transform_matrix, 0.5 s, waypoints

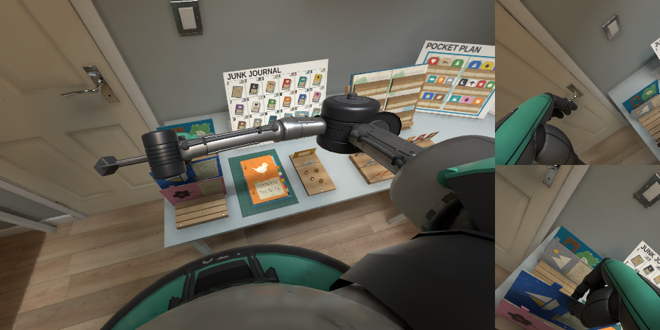R 393 79 173, 7 0 -100, 100 0 7, 0, tips 15 40 124, 17 52 125, 7 44 71, -10 40 63, -21 39 56. L 407 274 507, 0 0 -100, -100 0 0, 96, tips 15 12 123, 21 -106 124, 4 -106 125, -13 -107 122, -28 -104 102. Base. Head -14 54. Camera 83 -18 578, 54 -14 -83, -25 -97 1
right matrix: -0.005 0.998 0.070 0.393 1.000 0.005 0.002 0.079 0.002 0.070 -0.998 0.173; gripper: 0.000; thumb: 0.015 0.040 0.124; index: 0.017 0.052 0.125; middle: 0.007 0.044 0.071; ring: -0.010 0.040 0.063; little: -0.021 0.039 0.056
left matrix: 0.000 -1.000 -0.002 0.407 -1.000 0.000 0.001 0.274 -0.001 0.002 -1.000 0.507; gripper: 0.096; thumb: 0.015 0.012 0.123; index: 0.021 -0.106 0.124; middle: 0.004 -0.106 0.125; ring: -0.013 -0.107 0.122; little: -0.028 -0.104 0.102
base: 0.000 0.000 0.000
head: -0.249 0.947

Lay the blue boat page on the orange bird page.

right matrix: 0.093 0.995 -0.020 0.395 0.993 -0.091 0.081 0.048 0.079 -0.027 -0.996 0.263; thumb: 0.016 0.047 0.122; index: 0.018 0.045 0.123; middle: 0.007 0.044 0.065; ring: -0.010 0.041 0.057; little: -0.021 0.040 0.052
left matrix: 0.001 -1.000 -0.001 0.406 -1.000 -0.001 0.001 0.274 -0.001 0.001 -1.000 0.507
head: -0.249 0.944
